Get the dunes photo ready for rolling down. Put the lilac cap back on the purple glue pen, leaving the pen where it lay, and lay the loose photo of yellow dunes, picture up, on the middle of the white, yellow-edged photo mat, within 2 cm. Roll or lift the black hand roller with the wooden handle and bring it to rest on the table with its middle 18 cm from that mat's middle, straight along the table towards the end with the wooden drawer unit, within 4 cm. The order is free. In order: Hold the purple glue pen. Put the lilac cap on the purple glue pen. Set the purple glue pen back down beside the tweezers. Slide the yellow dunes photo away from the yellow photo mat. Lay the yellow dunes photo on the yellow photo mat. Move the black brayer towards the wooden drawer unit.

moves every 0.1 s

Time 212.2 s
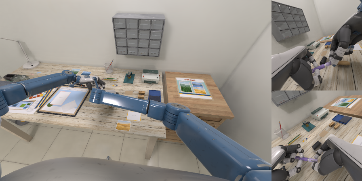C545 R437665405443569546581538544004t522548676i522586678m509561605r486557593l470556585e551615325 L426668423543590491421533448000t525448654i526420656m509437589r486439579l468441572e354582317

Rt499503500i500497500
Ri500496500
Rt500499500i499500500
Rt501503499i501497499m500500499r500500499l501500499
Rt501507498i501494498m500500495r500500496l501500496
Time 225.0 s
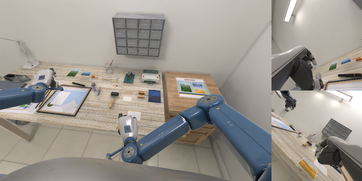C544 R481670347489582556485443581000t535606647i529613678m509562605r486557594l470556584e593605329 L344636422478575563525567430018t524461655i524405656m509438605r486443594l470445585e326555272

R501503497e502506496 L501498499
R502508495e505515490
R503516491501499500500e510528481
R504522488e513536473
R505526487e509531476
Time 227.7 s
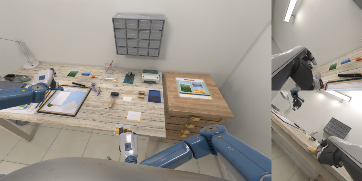C544 R482688331489582557484442580000t531608645i529619678m509562605r486557594l470556584e599633306 L344636423478575563525567430018t524461655i524405656m509438605r486443594l470445585e326555273

R500490498i500496500
R500484497
R499479495503500501500e500504496
R498478492506500501500e501512487
R496480488511500502500e499519479
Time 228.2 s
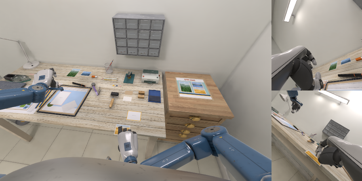C544 R481681329488580558485441579000t531608645i529618678m509562605r486557594l470556584e600635304 L344636423478575563525567430018t524461655i524405656m509438605r486443594l470445585e326555273

R495484487515500503500e497522475
R495492486517500504500e497524472
R497499487516500504500e498522471
R499504490513500503500e500517475
R500506493509500502500e501512482
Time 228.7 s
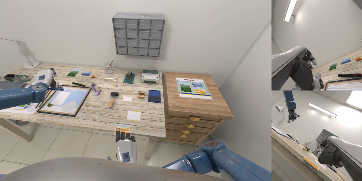C544 R479675324485564576488423562000t531608645i529618678m509562605r486557594l470556584e600646290 L344636423478575563525567430018t524461655i524405656m509438605r486443594l470445585e326555273

Re501506491
R501501498
hold
hold
R501500499501500501500t496479515i492499500
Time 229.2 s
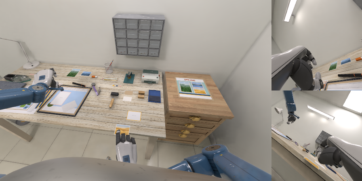C544 R479676323485559579489419558000t531607646i529618678m509562605r486557594l470556584e600647287 L345636423478575563525567430018t524461655i524405656m509438605r486443594l470445585e326555273

R501502499502500501500t490430531i492496500
R500504499503500501500i495493500e499504495
R500506499505500501500i499491500e500506490
R501507498506500501500t498477503i499490500e500508487
R501508498506500501500t500480501i500489500l500500501e499508487
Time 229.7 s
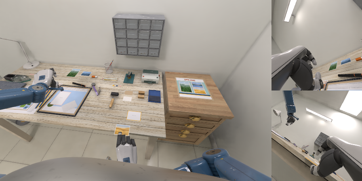C544 R479679323484553583490415552030t521533677i521605678m509562605r486557594l470556584e600650284 L344636423478575563525567430018t524461655i524405656m509438605r486443594l470445585e326555273

R500508499506500501500t500488500i500489500
R499507500506499501500t500499499i500494499
R499505503506499502500t500507500i500495500
R500505506505500501500t500510500
R499503508503500501500t500506500
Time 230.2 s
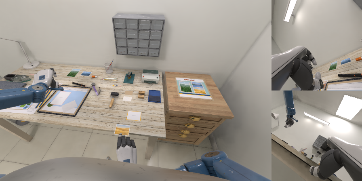C544 R478682325483544588491410543025t522533677i522596678m509562605r486557594l469556585e598651282 L344636423478575563525567430018t524461655i524405656m509438605r486443594l470445585e326555273

R499501509502500501500t500505500
R498499511t500501499i500498499
R498499511t500505499i500494499m500500498r500501498l501500498
R498499510t500503500i499500500m500500501r500500499l501500500
R499499508t500502500i500499500m499500500r500500499l501500500
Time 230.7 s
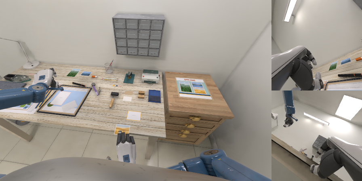C544 R477682331482542589492409542019t522538676i522593678m509561605r486557593l470556584e597651283 L344636423478575563525567430018t524461655i524405656m509438605r486443594l470445585e326555273

R500499506i500503500m500500501r500500501
R500499504
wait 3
Rt499502500i499498500
Rt499504500i499496500
Ri500496500
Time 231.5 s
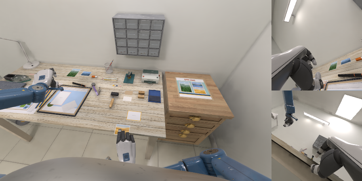C544 R477682333482543589492410542017t521540676i521593678m509561605r486557594l470556584e597651284 L344636423478575563525567430018t524461655i524405656m509438605r486443594l470445585e326555273

Rt500503500i500495500
Rt500503500i500495500
Ri500495500
Rt500503500i501495500
Rt500503500i501495500
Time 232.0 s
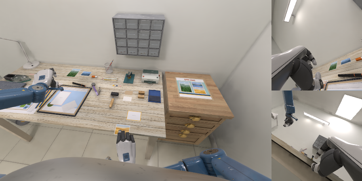C544 R477682333482543589492410542008t521544676i522586678m509561605r486557594l470556584e597651284 L344636423478575563525567430018t524461655i524405656m509438605r486443594l470445585e326555273

Rt500503500i501495500
Rt500503500i500495500
Rt500503500i500495500
Rt500503500i501495500
Rt500503500i501495500
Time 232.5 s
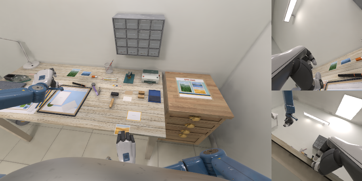C544 R477682333482543589492410542000t522549676i523578678m509561605r486557594l470556584e597651284 L344636423478575563525567430018t524461655i524405656m509438605r486443594l470445585e326555273

Rt500503501i501495500
Rt500503501i500497500
Rt500505500
Rt500507500
Rt500504498i501494498r500500499
